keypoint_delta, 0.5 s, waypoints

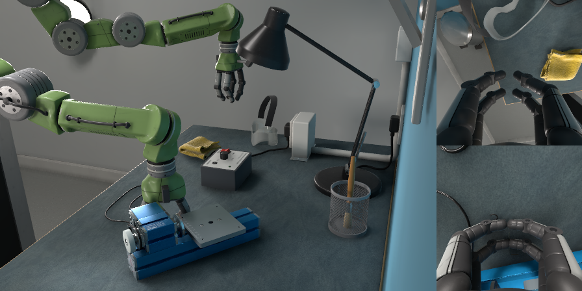R -134 557 856, 0 100 0, 97 0 23, 0, tips 18 -11 130, 18 5 131, -18 6 131, -18 -7 131. L 25 419 1444, 0 100 0, -61 0 -79, 12, tips 18 14 146, 18 -14 147, -18 -14 146, -18 14 146. Camera 555, -1 38 92, 100 4 0

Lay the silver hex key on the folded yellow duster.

R499493503499501501499501501t500508500i500495500m500499500r500500500 L500500500498501496504501503t500500500i500499500m500499500r500500500
